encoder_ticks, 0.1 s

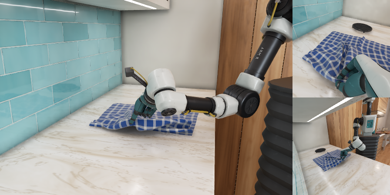R joints 20 6 83 -42 -102 127, 466 -414 59, 40 -30 -87, -61 -79 -1, 0, tips 15 39 123, 17 53 124, 7 45 63, -10 43 56, -22 41 51. Torso joints 459. Camera 825 321 376, -47 -84 -27, -87 49 0
2275,2111,2996,1572,892,3491,0,15,39,123,17,53,124,7,45,63,-10,43,56,-22,41,51,459

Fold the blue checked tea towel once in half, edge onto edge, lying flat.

2277,2108,2986,1571,897,3496,0,17,56,117,19,37,117,7,44,64,-10,43,56,-21,41,52,459
